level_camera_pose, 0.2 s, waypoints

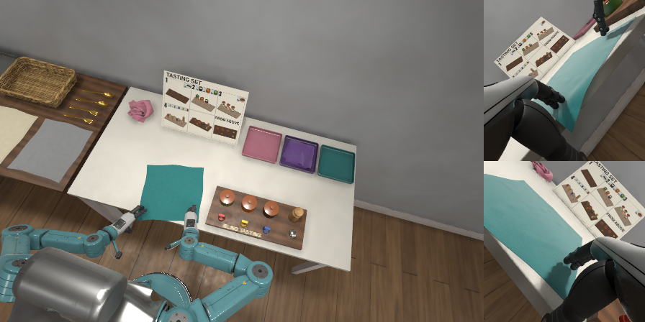R -113 1221 307, 0 98 21, 1 -21 98, 96, tips 15 -10 124, 22 104 125, 4 104 125. L -358 1237 308, 17 94 30, -48 34 -81, 96, tips 15 11 124, 22 -104 125, 4 -104 126. Base. Camera 2051, 9 89 46, 100 -10 0
R472805327500598521501479598096t500500500i500500500m500500500 L411809327517594530452534419096t500500500i500500500m500500500 B500500500

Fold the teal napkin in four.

R472808327500598521501479598096 L411809327517594529452534419096m500501500
